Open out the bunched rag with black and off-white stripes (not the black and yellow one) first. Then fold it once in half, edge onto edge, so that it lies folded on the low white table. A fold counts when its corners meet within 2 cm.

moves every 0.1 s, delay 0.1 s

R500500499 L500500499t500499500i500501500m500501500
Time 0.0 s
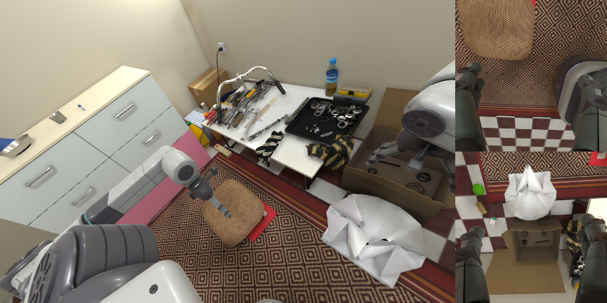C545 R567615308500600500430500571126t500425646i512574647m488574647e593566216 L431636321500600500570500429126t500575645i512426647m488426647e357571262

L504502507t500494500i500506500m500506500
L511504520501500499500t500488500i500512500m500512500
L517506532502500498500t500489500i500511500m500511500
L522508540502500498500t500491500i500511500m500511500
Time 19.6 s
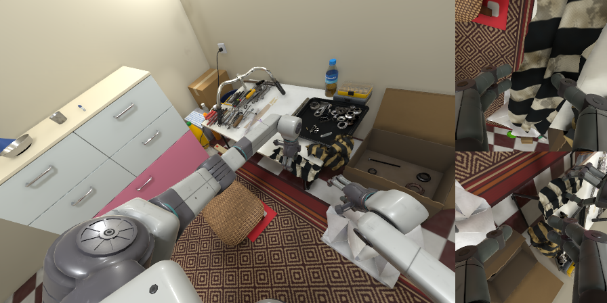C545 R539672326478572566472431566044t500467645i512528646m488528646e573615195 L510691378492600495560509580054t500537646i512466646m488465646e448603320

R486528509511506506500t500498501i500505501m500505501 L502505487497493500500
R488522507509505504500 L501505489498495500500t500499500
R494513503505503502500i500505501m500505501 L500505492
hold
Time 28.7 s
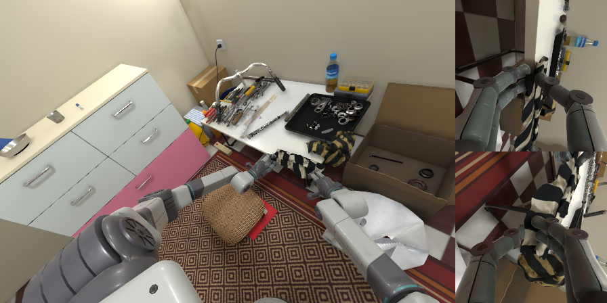C545 R526690353478557579484418555005t500489645i512508647m488513648e538609224 L487691390567534566524406524004t500513646i512492647m488491647e399606304

Rt500504500i500495500 Lt500495500i500505500m500505500
Rt500504500i500495500 Lt500494500i500506500m500505500
Rt500504500i500496500 Lt500495499i500506499m500506499
Rt500505500 Lt500489495i500509496m500507497
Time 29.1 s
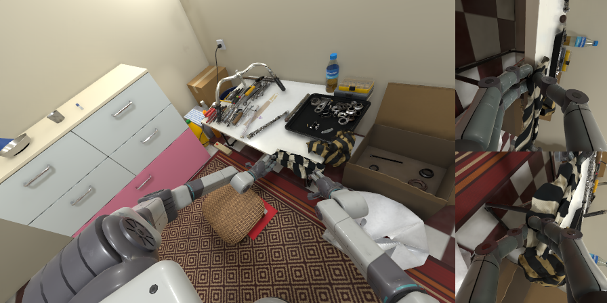C545 R526691353478557579484418555000t500492646i512504648m488514648e538608224 L487691390567534566524406524000t500511647i512494648m488495647e399606304

Rt500506500 Lt500481490i500515492m500513493
Rt500505498i500494497m500494498 L501500500t500476487i500518490m500517491
Rt500507496i500491496m500492497
Rm500491497
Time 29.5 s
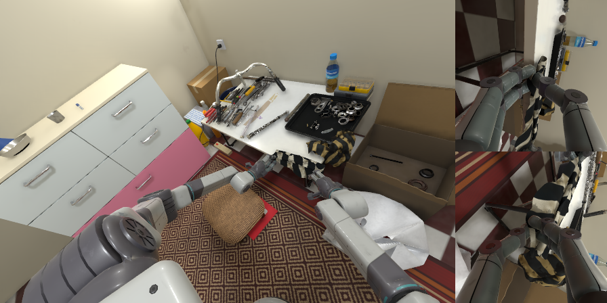C545 R526691353478557579484418555000t500495646i512504648m488514647e538608224 L487690390567534566524406524000t500508645i512498646m488498646e399605304

hold
hold
hold
hold
hold
hold
hold
L501501500
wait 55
R496495495498502504500 L499494499497499503500
R493488493497505509500 L496487497494499506500
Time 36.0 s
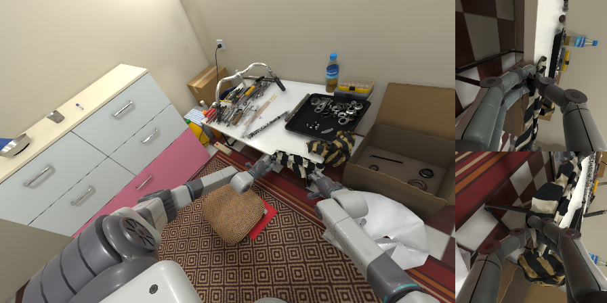C545 R526690353478557579484418555000t500495645i512504648m488512647e538608224 L487690390567534566524406524000t500507645i512498646m488498646e399605304

R494481493497508511500 L495482495493500508500
R494479495497510512500t500507497i500491496 L494480495492501508500
R495482496496510513500t500508497m500495499 L495481496492500508500
R495485498496509513500t500509496i500490495m500495498 L495484498493500507500
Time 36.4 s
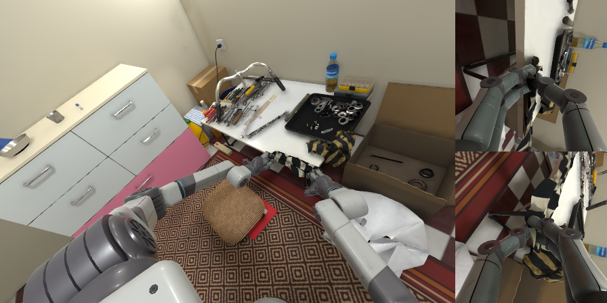C545 R523683350477558579503420560000t500495645i512504648m488508646e538616215 L485683389562547562534412533000t500506645i512498646m488499646e391598305

R495486498497510513500t500510495i500489495m500494497 L496486498494500507500
R494485498497510513500 L496484499494500506500
R494486498497510513500t500511494i500488494m500493497e494503496 L495485498493500506500e495476515
R495485499497510513500t500512494i500487494e499501497 L495483500493500507500e497473518
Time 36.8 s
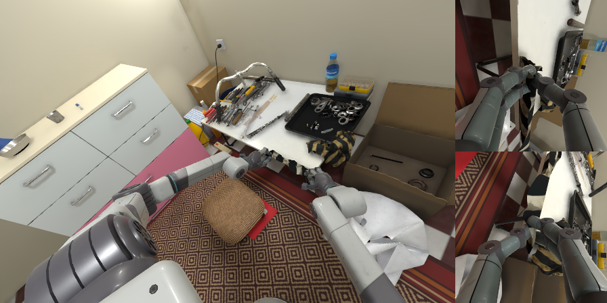C545 R521677350477558579527426562000t500496645i512504648m488508646e534619211 L483677388557560557542420542000t500506645i512498646m488499646e386593306

R495486498496509513500m500492497e500501497 L496484499494500507500
R494486498496509513500t500513493i500486493e500502498 L496485498494501507500
R495487498497510513500t500514493m500491496e500502498 L495485498493501506500
R495486498497510513500t500515492i500485493m500490496e500501498 L495484499493500506500
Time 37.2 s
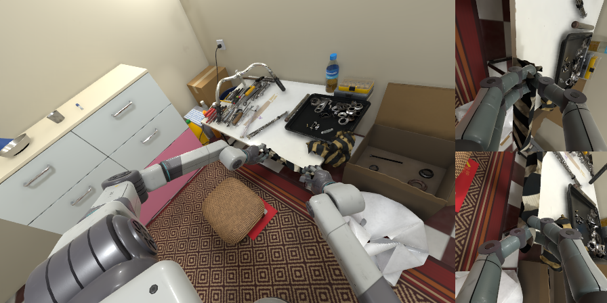C545 R519671350477558578549437560000t500496645i512503648m488508646e533620209 L481671388550570551550429549000t500506645i512498646m488499646e385582312

R494485498496509513500t500516492e500501499 L495485499494500507500i500516492
R494485498496509513500t500516491i500484492m500489495e500501499 L495485498494500507500
R494486498497509513500t500517490i500483491e501501499 L495485498494500506500
R494485498497509513500t500518490m500488495e501500500 L495483499494500506500
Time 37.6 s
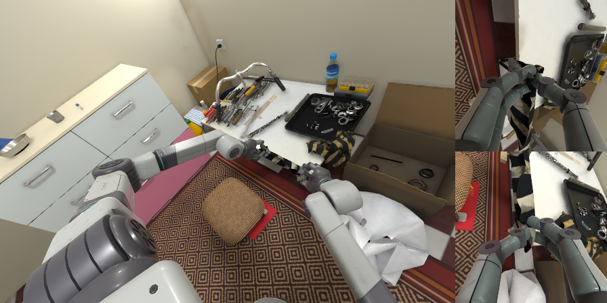C545 R516664349477558578569453555000t500496645i512503648m488507646e533621208 L478664387543579543556439556000t500506645i512498646m488499646e384573316

R494485498496510513500i500482491e500500500 L494484498494500506500
R494485498496510513500t500519489i500482490m500487494e500500501 L494484498494500506500
R493485498496510513500t500520488i500481490e500500500 L494484499493500506500
R494485498497509513500m500487494e501499501 L494484499494500506500
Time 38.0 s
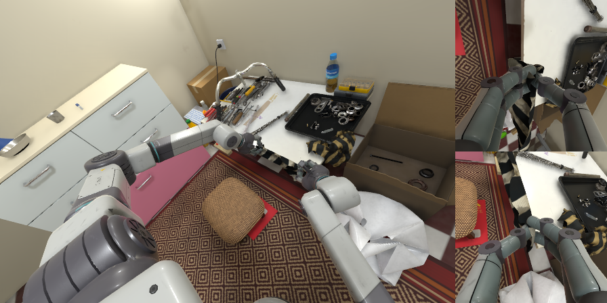C545 R514658348477558578584471546000t500496645i512503647m488507645e533621207 L476657387535586536561450561000t500506645i512498646m488499646e384567318

R494486498497509513500e501499501 L494485499494500506500
R494486498497509512500e501499501 L495486498494500506500
R495489498497507510500e501499502 L496489498495500505500
R496491499498505508500e501499502 L496491499497500504500
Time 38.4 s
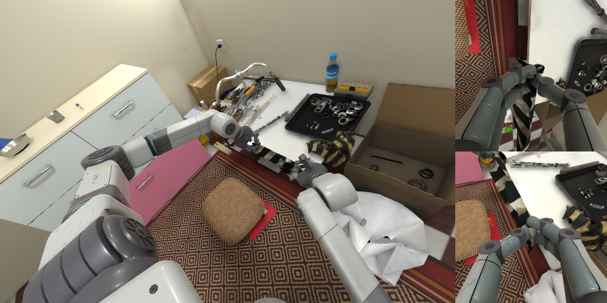C545 R511652348478558579593490534000t500496645i512502647m488506645e533622207 L474651386528592527565461565000t500506645i512498646m488499646e385565320

R498495499499503504500e500499502 L497495499498500503500
L499498499
L500499499500500500500
hold
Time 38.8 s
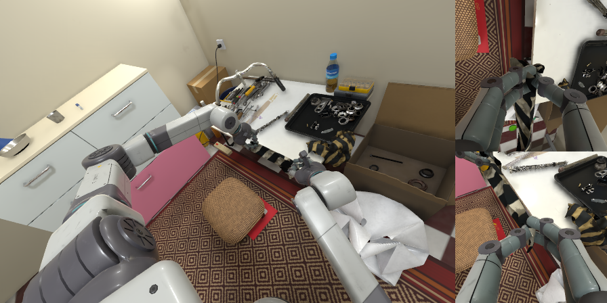C545 R510649348477558578596497529000t500496645i512502647m488506645e533621207 L472649386524594524567466567000t500506645i512498646m488499646e385565320

hold
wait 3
R499500498 L499501500
hold
L499500499
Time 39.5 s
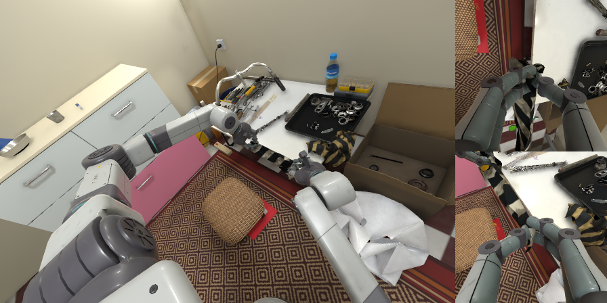C545 R510649347477558579595497530000t500496645i512502647m488506645e533622207 L472649386524594524567466567000t500506645i512498646m488499646e385565320

hold
hold
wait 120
R500499499 L500501499500500499500
R499494500 L500506498497500496500
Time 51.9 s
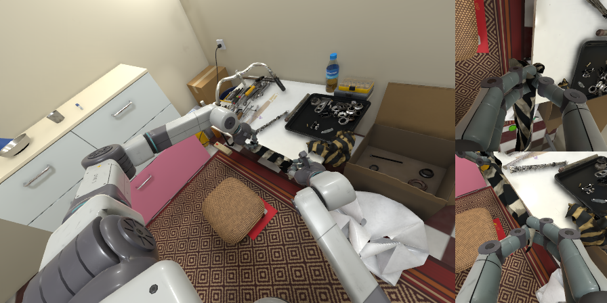C545 R510649347477558579596497530000t500496645i512502647m488506645e533622206 L472649386524594524566466567000t500506645i512498646m488499646e385565320

R497487501e507497505 L499513496493500493500
R496481502e514495507 L499519495490500491500
R496479502e510495508 L501521494489501489500
R495478502e503495507 L503520492489500488500
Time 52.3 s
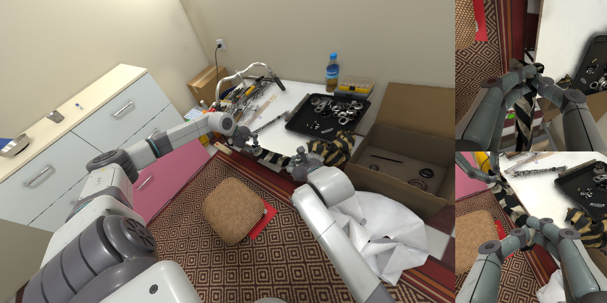C545 R508642348477558579596497529000t500496645i512502647m488506645e536621208 L472655385534593513563467570000t500506645i512498646m488500646e385568319

R495478501e501495507 L505519490489500487500
R496478501e507493508 L508517487489500488500
R496478502e513492510 L512516485488500488500
R495477502e510492510 L515514483488500488500
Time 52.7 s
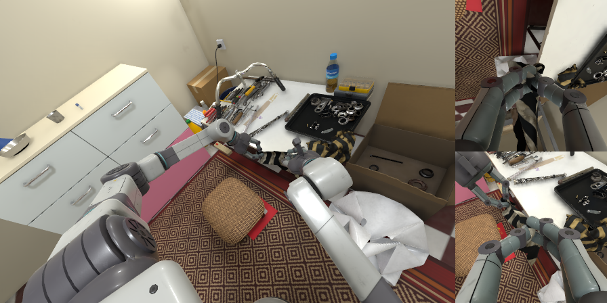C545 R507633349478558579596497529000t500496645i512502647m488506645e537619211 L476663380551586497557469576000t500506645i512498646m488500646e387580315

R495479502e504493509 L516511481489500488500
R495477502e507491510 L518507478489500488500
R495479501e512489511 L518505477489500489500
R497484501e509491509 L516504481491500491500
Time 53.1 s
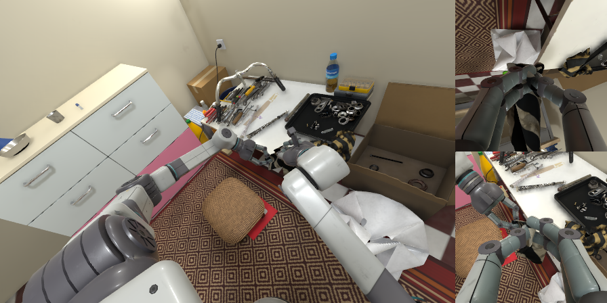C545 R504623350477558579596497529000t500496645i512502647m488506645e541615215 L484667371565574483552473581000t500506645i512498646m488500646e391592311

R498488501e503494506 L511503486493500493500
R498493500e501497504 L506501492
R499497499 L502500497
hold
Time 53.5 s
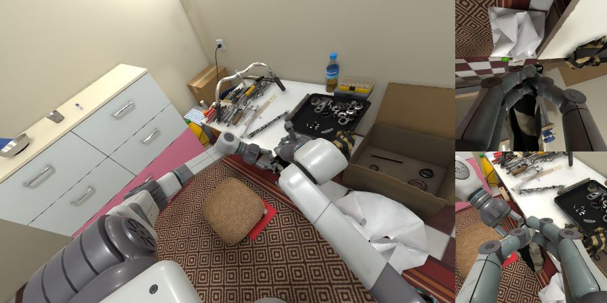C545 R503619351477558578596497529000t500496645i512502647m488506645e543613217 L488667366571567477549475583000t500506645i512498646m488500645e393597308

hold
hold
hold
hold
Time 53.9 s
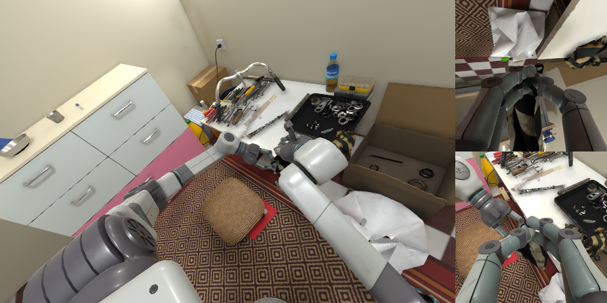C545 R503619351477558578596497530000t500496645i512502647m488506645e543613217 L488667366571567477549475583000t500506645i512498646m488500645e393597308

hold
hold
Lt500485492i500511494m500509495
Lt500500497i500496498m500494499
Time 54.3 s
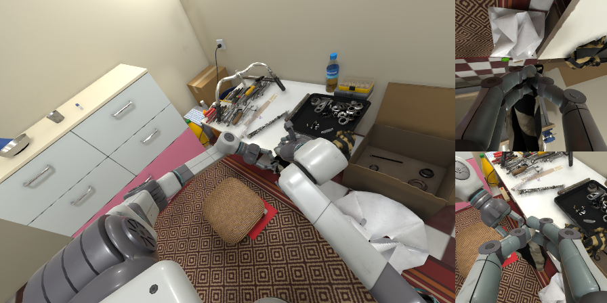C545 R503619351477558579596497530000t500496645i512502647m488506645e543613217 L488667366571567477549476583000t500506645i512498646m488500645e393597308

Lt500514500i500482500m500481501
Lt500519501i500479501m500478502
Lt500518502i500482502m500480502
Lt500508501i500491501m500491501
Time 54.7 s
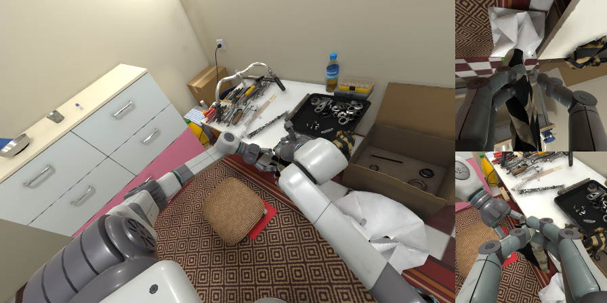C545 R503619351477558579596497530000t500496645i512502647m488506645e543613217 L488667366571567477549476583021t500520645i512482646m488482647e393597308

Li500497500m500497500
hold
hold
hold
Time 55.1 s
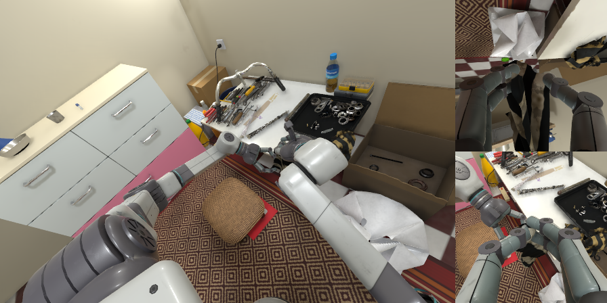C545 R503619351477558579596497530000t500496645i512502647m488506645e543613217 L488667366571567477549476583031t500525646i512477647m488477647e393597308

hold
hold
hold
hold
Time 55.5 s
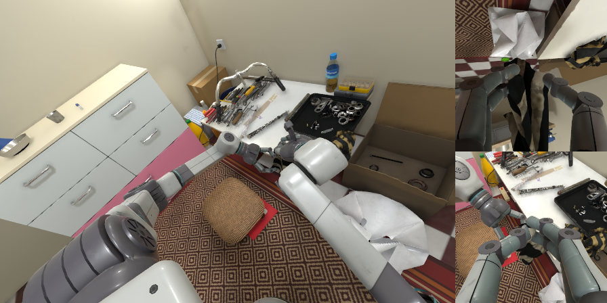C545 R503619351477558579596497530000t500496645i512502647m488506645e543613217 L488667366571567477549476583031t500525646i512477647m488477647e393597308

hold
hold
hold
hold
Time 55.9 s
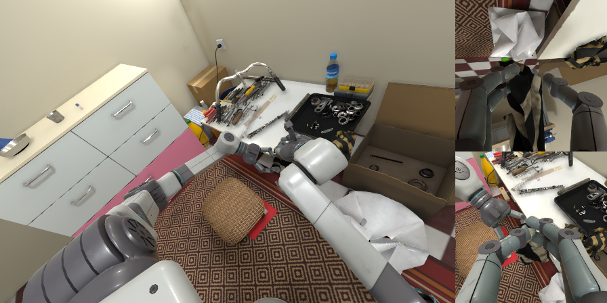C545 R503619351477558579596497530000t500496645i512502647m488506645e543613217 L488667366571567477549476583031t500525646i512477647m488477647e393597308

hold
hold
hold
hold
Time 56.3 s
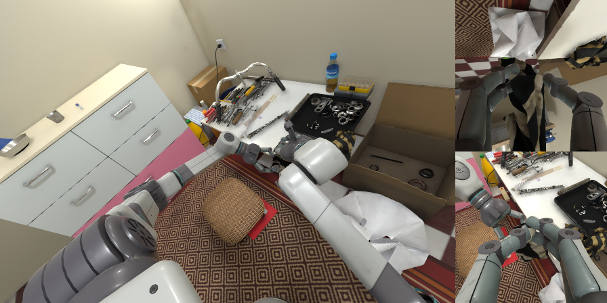C545 R503619351477558579596497530000t500496645i512502647m488506645e543613217 L488667366571567477549476583031t500525646i512477647m488477647e393597308

hold
hold
hold
hold
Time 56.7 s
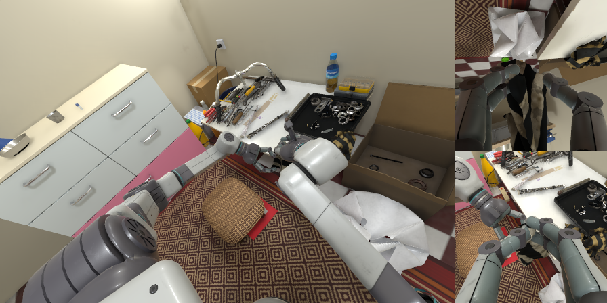C545 R503619351477558579596497530000t500496645i512502647m488506645e543613217 L488667366571567477549476583031t500525646i512477647m488477647e393597308

hold
hold
hold
hold
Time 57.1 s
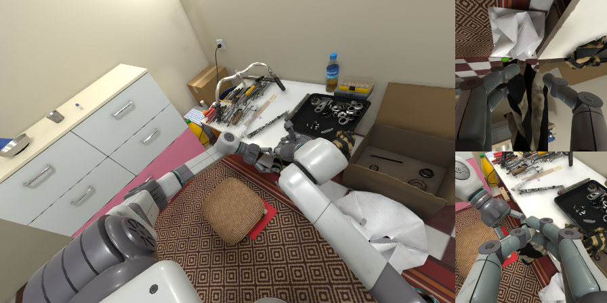C545 R503619351477558579596497530000t500496645i512502647m488506645e543613217 L488667366571567477549476583031t500525646i512477647m488477647e393597308

hold
hold
hold
hold
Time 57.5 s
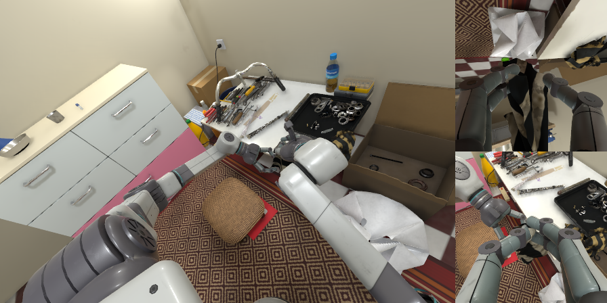C545 R503619351477558579596497530000t500496645i512502647m488506645e543613217 L488667366571567477549476583031t500525646i512477647m488477647e393597308

hold
hold
hold
hold
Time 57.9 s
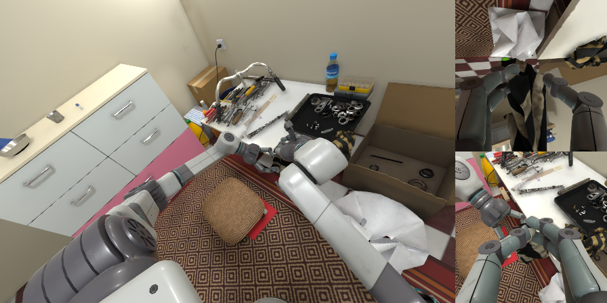C545 R503619351477558579596497530000t500496645i512502647m488506645e543613217 L488667366571567477549476583031t500525646i512477647m488477647e393597308

hold
hold
hold
hold
